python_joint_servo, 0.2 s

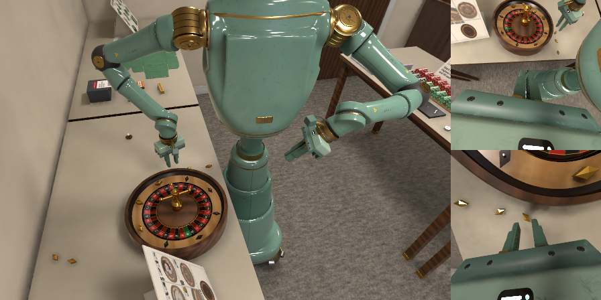R joints -40 67 -34 124 31 -61 47, 64 -341 897, 0 0 -100, 51 -86 0, 25. L joints 51 46 -71 124 101 -69 -12, 309 45 1137, -9 -65 -75, -99 15 0, 4. Torso joints 542. Base. Camera 913 -245 1754, -72 11 -68, 12 99 3
right.servo_j([-0.694, 1.168, -0.598, 2.157, 0.548, -1.059, 0.820])
right.gripper.move(0.025)
left.servo_j([0.890, 0.799, -1.232, 2.162, 1.756, -1.212, -0.210])
left.gripper.move(0.004)
torso.move(0.542)
base.move(0.000, 0.000, 0.000)

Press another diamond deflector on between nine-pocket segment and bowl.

right.servo_j([-0.687, 1.159, -0.603, 2.139, 0.548, -1.049, 0.807])
left.gripper.move(0.007)
